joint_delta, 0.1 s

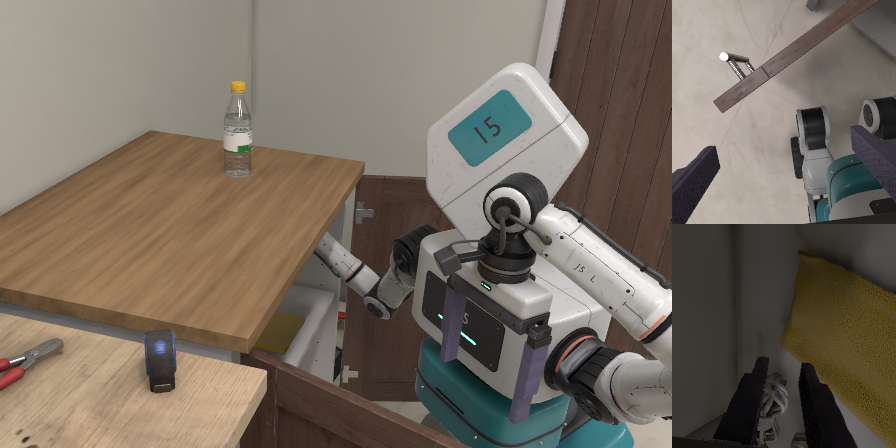R joints -18 34 71 105 -113 83 -97, 341 -655 625, 79 -11 -60, -48 49 -73, 30. L joints 148 46 -96 101 139 -115 65, 299 214 927, 0 0 -100, 0 -100 0, 128. Torso joints 26. Camera 872 730 1492, -48 -76 -43, -86 51 6

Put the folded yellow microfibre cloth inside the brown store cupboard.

R466404575604537504458500 L500501500502500501500500
